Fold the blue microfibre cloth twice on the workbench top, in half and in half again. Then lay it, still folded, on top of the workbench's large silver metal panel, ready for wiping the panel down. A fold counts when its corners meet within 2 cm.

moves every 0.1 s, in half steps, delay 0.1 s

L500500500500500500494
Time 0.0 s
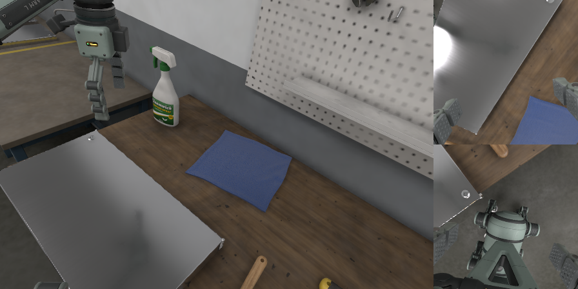C540 R470582254500600500503500400116e431548183 L452575367500600500496500600116e418544295

L512500500503512501500
L531500497506530501485
L548502493508548502500
L560504493508560502478e506502501
L566506492510566501500e518506498
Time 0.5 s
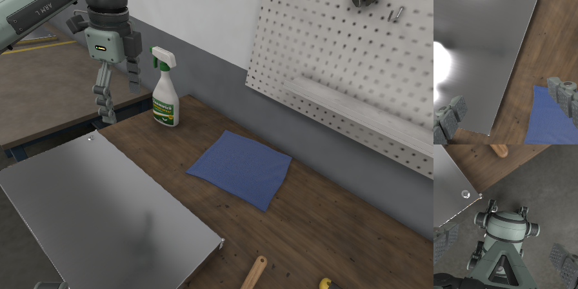C540 R471582254500600500503500400116e431548183 L460575366499600505524495597100e420545295

L570508491510568501489e526512493
L574510489510570501500e526512493
L573512492512570500486e528512492
L571516493512570500500
L575518491512570500488e526514493
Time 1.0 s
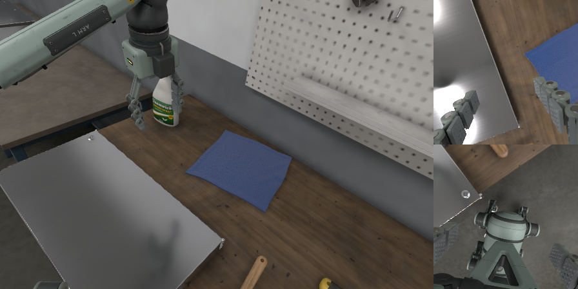C540 R470582254500600500503500400116e431548183 L479578363504599514578488561074e426548294

L575522491511570502500e529514493
L575524491511568502488e531516492
L576528490512570500500e528516496
L578532489512570500489e529520498
L579536490510570501500e532522501
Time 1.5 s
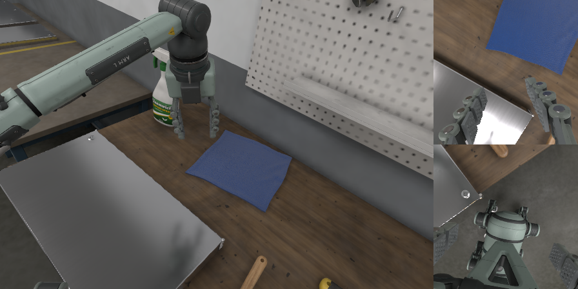C540 R470582253500600500503500400116e431548183 L500585360513597518599487497055e434552293

L579542490510570501491e530520507
L581548489510570501500e531524509
L585552489512570500494e539532509
L587560488510566501500e542538514
L585566489509562499500e546544516
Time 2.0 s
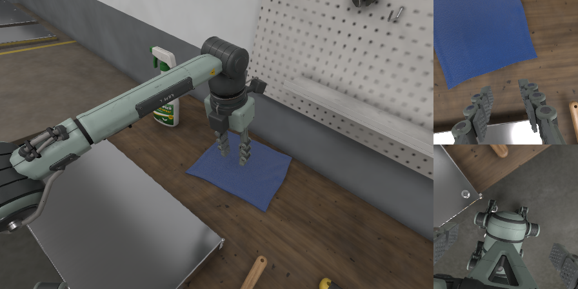C540 R470582253501600500503500400116e431548183 L523597357523596516576492436038e444560295

L579568490509556499500e548550512
L575570491507550500500e546552516
L566570492504540500500
L551572494504528500500
L539566494503520498500e526536496
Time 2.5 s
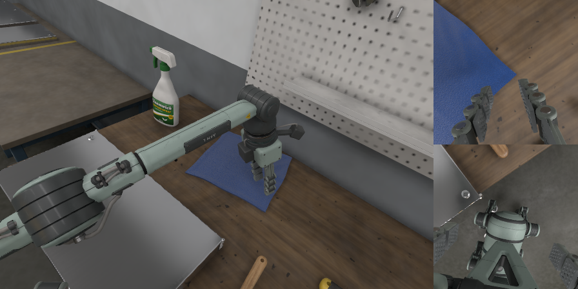C540 R471582254500600500503500400116e431548183 L543616355528595510539498408038e457573300

L528556496502514499500e522534493
L521546499502510499500e515524498
L516538499502506499500e509514499
L511524498500504500500
L503510498500502500500
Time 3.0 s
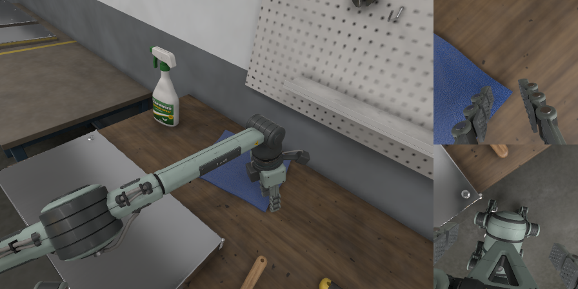C540 R471582254500600500503500400116e431548183 L550630354529595509529500404038e462581300

hold
hold
hold
L499502503
L499504503
L498508504
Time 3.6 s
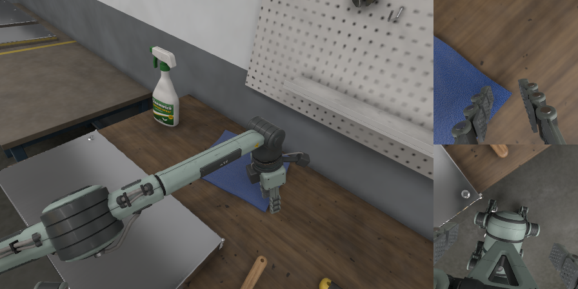C540 R471582254500600500503500400116e431548183 L550631354530595509528500404038e462581300

L497510502
L497510502499500503500
L495508503
L496510505
L498508504
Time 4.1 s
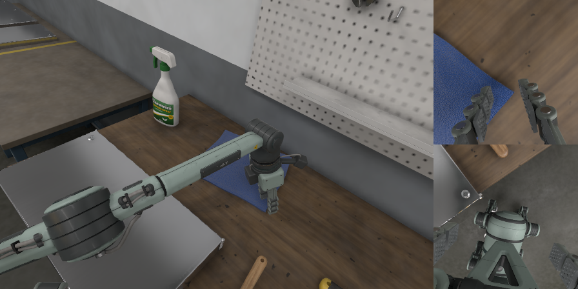C540 R471582254500600500503500400116e431548183 L549633355528596508528500404038e463582300

L497508502
L498510501
L500508500
L500510500
L500510500
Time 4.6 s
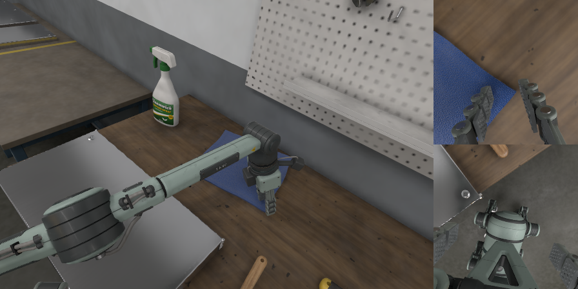C540 R470582254500600500503500400116e431548183 L548635355528596508528500404038e463582299

L500510500
L500508500
L500508500
L500512500
L500516500
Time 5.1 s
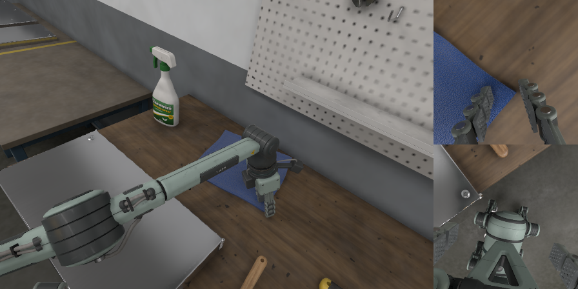C540 R470582253500600500503500400116e431548183 L548637355529595509528500404038e463582299

L500500500
hold
L501502502
hold
hold
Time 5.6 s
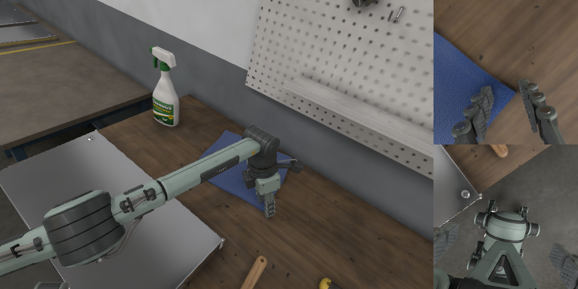C540 R470582253500600500503500400116e431548183 L548637355528596509528500404038e463582299

hold
L500506500
L499508503500500500490
L500508504
L498508508498500501481
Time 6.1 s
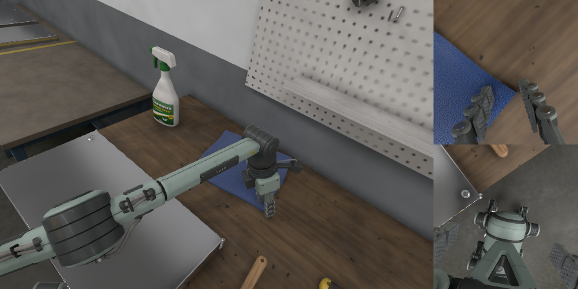C540 R470582253500600500503500400116e431548183 L548637355528595509528500404038e463582299

L496508509
L498508508498500501490
L500508507498500501490
L498508508500500500491
L498506511500500500491
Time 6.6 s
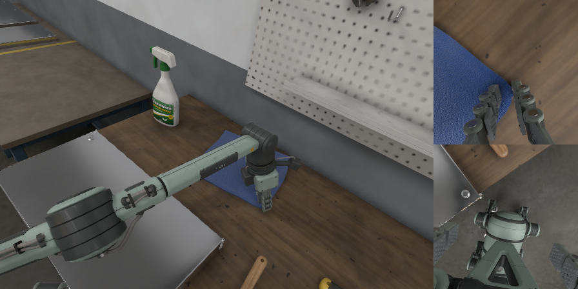C540 R470582253500600500503500400116e431548183 L548637357528596508528500404018e463583300

L498506508500500500490
L499504506498500501491
L499502503498500501495
L499504503500500500495
L501504502500500500495
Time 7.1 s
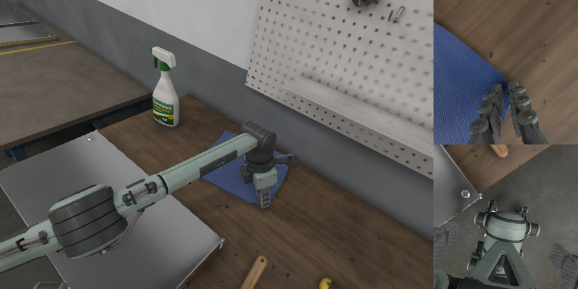C540 R470582254500600500503500400116e431548183 L547638359528596508528500404010e463583302

L501504502500500500494
hold
hold
hold
hold
L502488506500496500490
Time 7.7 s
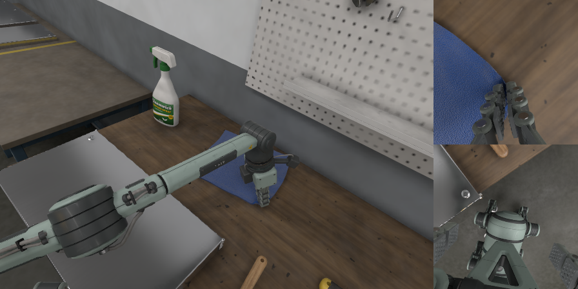C540 R470582253500600500503500400116e431548183 L547638359528596508528500404004e463583302

L504470514500488500500
L503458519500478500500
L499454522500470500500
L495452527500466500500
L489450531500464500500
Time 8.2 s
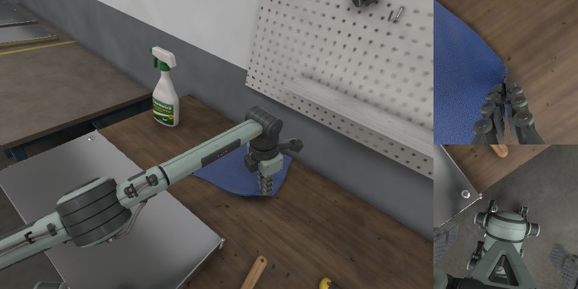C540 R470582254500600500503500400116e431548183 L548628363526596513546500411003e463585307

L480450536500464500500
L472450539500466500500
L463452542500466500500
L455456545500464500500
L447462543500464500500
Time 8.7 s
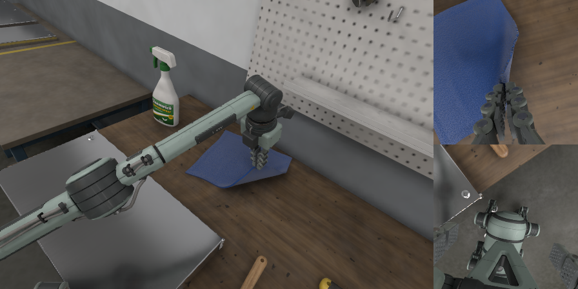C540 R471582254500600500503500400116e431548183 L540614374520596521573500431002e460587319

L440468543500466500500
L436476541500466500500
L432486538501464502500
L431498534501464502500
L434504527501468502500
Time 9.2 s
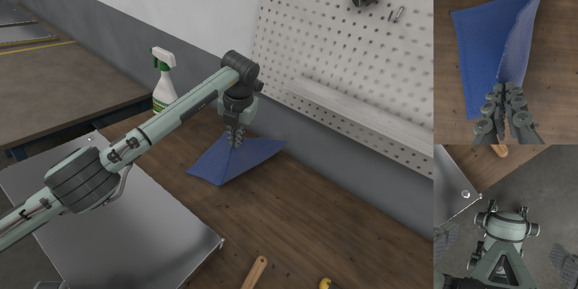C540 R470582254500600500503500400116e431548183 L523608386512596526591500459002e457579316

L457504515501480502500
hold
L500502500
hold
hold
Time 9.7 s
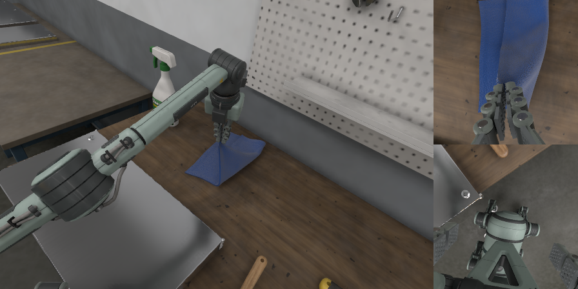C540 R471582254500600500503500400116e431548183 L516609388508596528596500471002e456575311

hold
hold
L473510505500484500500e494486480
L444522512500470500500
L437530509500466500500
L444534505500464500500
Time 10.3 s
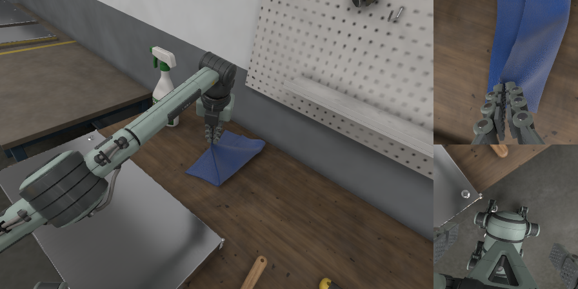C540 R470582254500600500503500400116e431548183 L510611390506596528598500481002e455573307

L452538499501464502500
L459542495501464502500
L467544493501464502500
L475544490498466501500
L483540487498476501500
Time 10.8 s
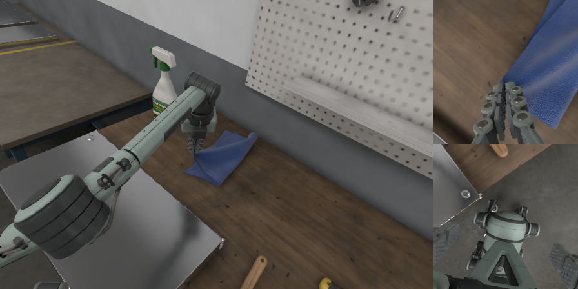C540 R470582254500600500503500400116e431548183 L497622390496595529599499515002e459575298

L488536489500484500500
L495532492
L498530497
L500528500
L500524500500500500510
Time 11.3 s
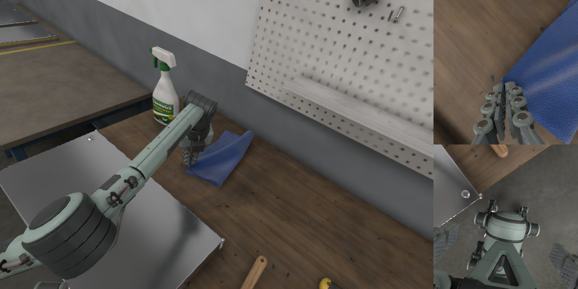C540 R471582254500600500503500400116e431548183 L494633387492596528596500528002e462579294

L497514499500500500507
L497504499500500500514
L496500498
L493500497500498500511
L493498497
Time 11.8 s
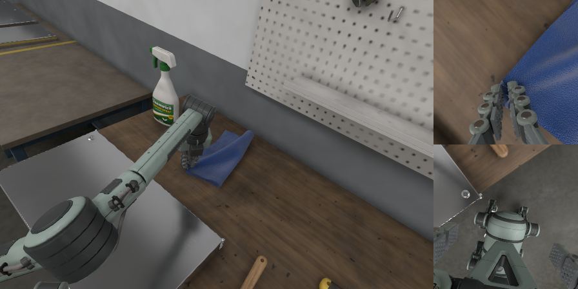C540 R470582254500600500503500400116e431548183 L493635387492596528596500528008e462580293

L494496499
L497494499e494492502
L500490500
L500478500
L501468502500504500515
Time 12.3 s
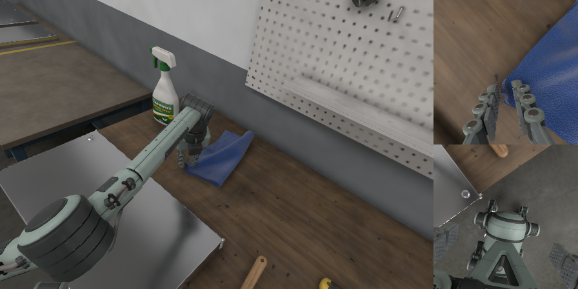C540 R471582254500600500503500400116e431548183 L492633387492596528596500529019e461579292

L511470514504514500500
L524476527511526498519
L531484535512530497500
L532486536514532496500
L533492538514532496500
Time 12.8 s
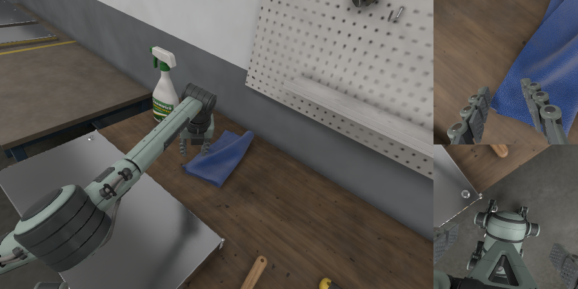C540 R470582254500600500503500400116e431548183 L498626393499593536599497510044e460576295

L535496537514532496500
L536500539514532496500
L537500540514532496500
L537500540514532496500
L538500542514532496500e490492530
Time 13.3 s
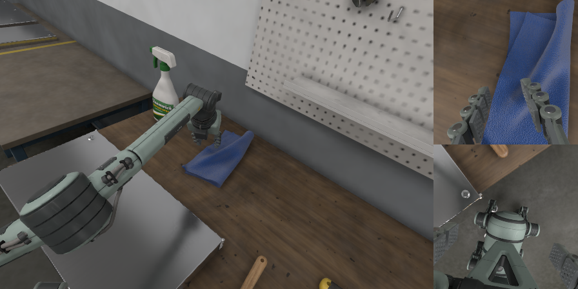C540 R470582254500600500503500400116e431548183 L508626403515588545597494478044e459576300

L540502541514532496500e489494535
L539502544514532496500e490500540
L541504545514532496500e490504544
L543504546514532496500e490506551
L546506547514530496500
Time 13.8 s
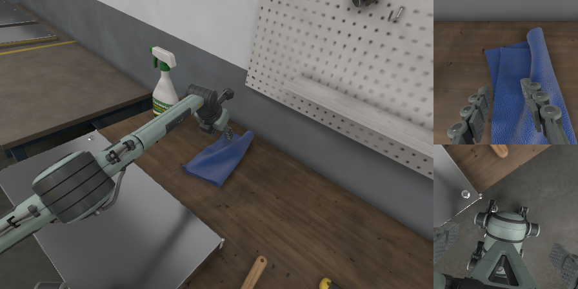C540 R471582254500600500503500400116e431548183 L519626415532581549586497449044e456576311

L543508546511528495500
L536510539510524496500
L526508531508518497500
L515504516505510497500
hold
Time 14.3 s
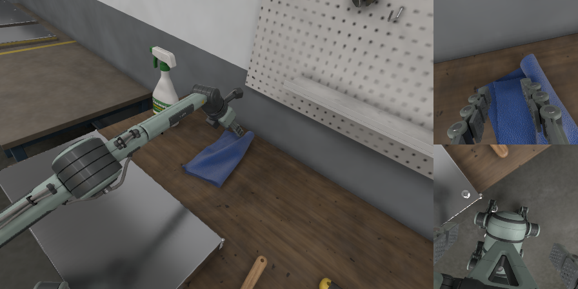C540 R470582254500600500503500400116e431548183 L528628425543576548574500433044e454581325

hold
hold
hold
hold
L505510508498488501500
L511522517497478502500
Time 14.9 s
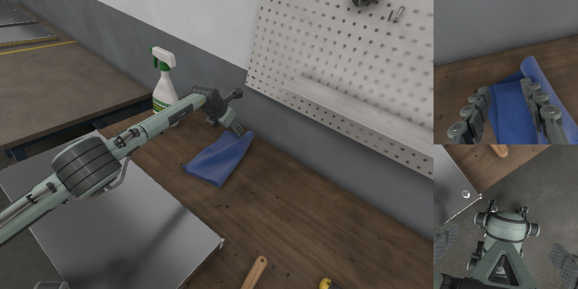C540 R470582254500600500503500400116e431548183 L529628426545575548574500432044e454581325

L512532519499480503500
L510530515500490500500
L505524508500496500500
L503520505500500500491
L506510501
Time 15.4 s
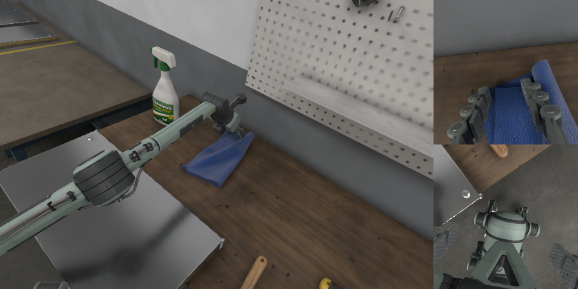C540 R470582254500600500503500400116e431548183 L531636430537577552581500442044e458591329

L507504496500500500483
L508502495
L508502495500500500490
L505502497500500500490
L507502496500500500490
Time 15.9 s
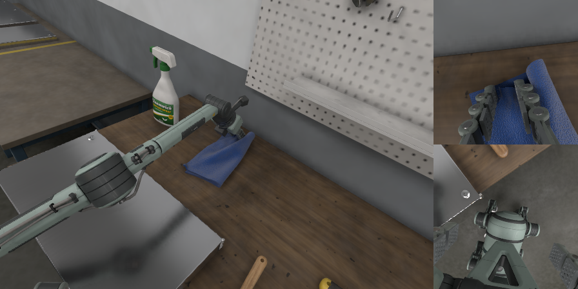C540 R470582253500600500503500400116e431548183 L533636429538577552581500442027e459593329

L508502495500500500490
L508502495500500500490
L508502495
L508502495
L505500497500500500490
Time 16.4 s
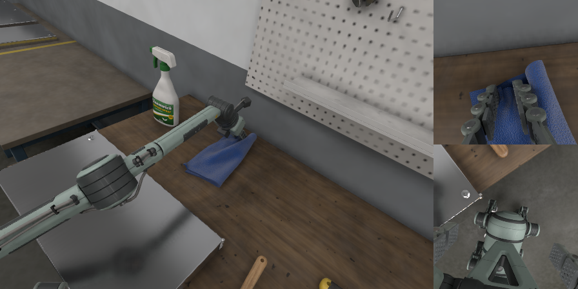C540 R470582254500600500503500400116e431548183 L535636427538576552581500442018e459593328

L500500500500500500492
L498500501500500500494
hold
hold
L499490503
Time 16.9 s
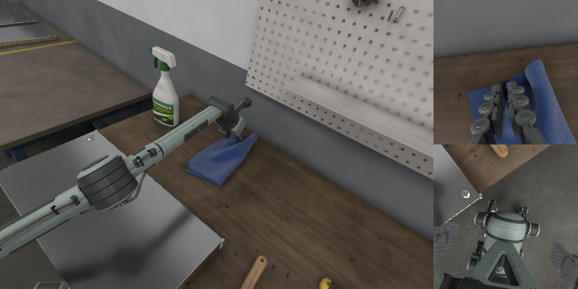C540 R470582254500600500503500400116e431548183 L535636427538576552581500442006e460593328

L496480505
L490478511
L488482515
L487488517
L487494517
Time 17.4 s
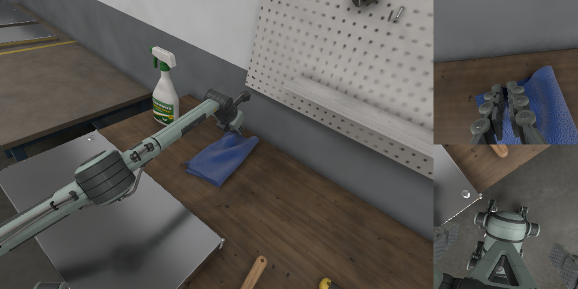C540 R470582254500600500503500400116e431548183 L533632429538576552581500442006e458593330

L492498510
hold
hold
hold
hold
L488504503
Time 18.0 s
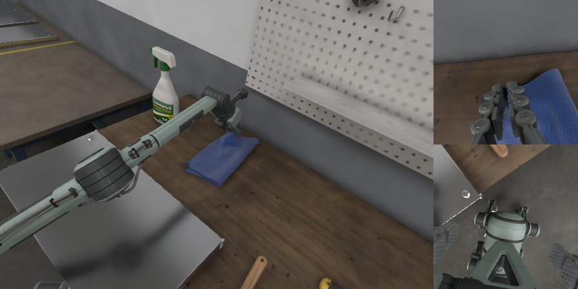C540 R470582254500600500503500400116e431548183 L532631431538576552581500442006e457592332

L478508507
L483514503
L492518503500500500509
L495514503
L493506507498500501525
